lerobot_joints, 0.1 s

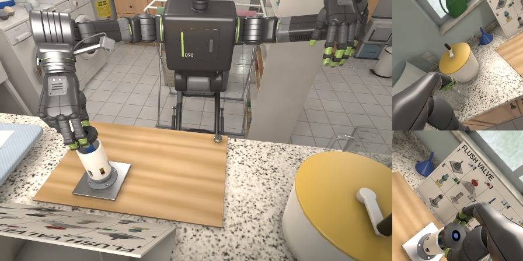R joints 110 42 -79 73 -99 76 -160, 647 -253 191, 0 0 -100, 98 22 0, 49, tips 16 13 125, 24 77 125, 6 77 125, -10 43 56, -22 42 51. L joints 123 64 -65 106 -91 106 -139, 430 319 306, 0 0 -100, -100 0 0, 96, tips 15 12 123, 21 -106 124, 4 -106 125, -13 -107 122, -28 -104 102. Torso joints 206. Camera 1012 11 555, -73 -1 -68, -3 100 1
{"right_j1.pos": 109.8, "right_j2.pos": 41.8, "right_j3.pos": -79.2, "right_j4.pos": 73.2, "right_j5.pos": -99.2, "right_j6.pos": 75.8, "right_j7.pos": -160.3, "right_grip.pos": 51, "right_thumb_x.pos": 15.5, "right_thumb_y.pos": 12.9, "right_thumb_z.pos": 124.6, "right_index_x.pos": 23.9, "right_index_y.pos": 76.6, "right_index_z.pos": 125.4, "right_middle_x.pos": 6.2, "right_middle_y.pos": 76.8, "right_middle_z.pos": 125.4, "right_ring_x.pos": -10.1, "right_ring_y.pos": 43.3, "right_ring_z.pos": 55.8, "right_little_x.pos": -21.9, "right_little_y.pos": 41.7, "right_little_z.pos": 50.7, "left_j1.pos": 123.3, "left_j2.pos": 64.1, "left_j3.pos": -64.9, "left_j4.pos": 106.3, "left_j5.pos": -90.6, "left_j6.pos": 105.8, "left_j7.pos": -139.0, "left_grip.pos": 100, "left_thumb_x.pos": 15.0, "left_thumb_y.pos": 12.0, "left_thumb_z.pos": 123.1, "left_index_x.pos": 21.1, "left_index_y.pos": -105.7, "left_index_z.pos": 124.2, "left_middle_x.pos": 4.0, "left_middle_y.pos": -106.2, "left_middle_z.pos": 125.3, "left_ring_x.pos": -12.6, "left_ring_y.pos": -106.9, "left_ring_z.pos": 121.5, "left_little_x.pos": -28.2, "left_little_y.pos": -104.4, "left_little_z.pos": 102.2, "t1.pos": 205.9}

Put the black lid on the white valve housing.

{"right_j1.pos": 108.1, "right_j2.pos": 42.7, "right_j3.pos": -79.6, "right_j4.pos": 75.0, "right_j5.pos": -100.0, "right_j6.pos": 74.2, "right_j7.pos": -159.4, "right_grip.pos": 36, "right_thumb_x.pos": 18.5, "right_thumb_y.pos": 49.8, "right_thumb_z.pos": 114.5, "right_index_x.pos": 21.7, "right_index_y.pos": 57.6, "right_index_z.pos": 121.3, "right_middle_x.pos": 5.9, "right_middle_y.pos": 57.7, "right_middle_z.pos": 119.9, "right_ring_x.pos": -10.2, "right_ring_y.pos": 43.5, "right_ring_z.pos": 55.7, "right_little_x.pos": -21.2, "right_little_y.pos": 40.8, "right_little_z.pos": 51.4, "left_j1.pos": 123.3, "left_j2.pos": 64.1, "left_j3.pos": -64.9, "left_j4.pos": 106.3, "left_j5.pos": -90.6, "left_j6.pos": 105.8, "left_j7.pos": -138.9, "left_grip.pos": 100, "left_thumb_x.pos": 15.0, "left_thumb_y.pos": 12.0, "left_thumb_z.pos": 123.1, "left_index_x.pos": 21.1, "left_index_y.pos": -105.6, "left_index_z.pos": 124.2, "left_middle_x.pos": 4.0, "left_middle_y.pos": -106.2, "left_middle_z.pos": 125.3, "left_ring_x.pos": -12.6, "left_ring_y.pos": -106.9, "left_ring_z.pos": 121.5, "left_little_x.pos": -28.2, "left_little_y.pos": -104.4, "left_little_z.pos": 102.2, "t1.pos": 205.9}
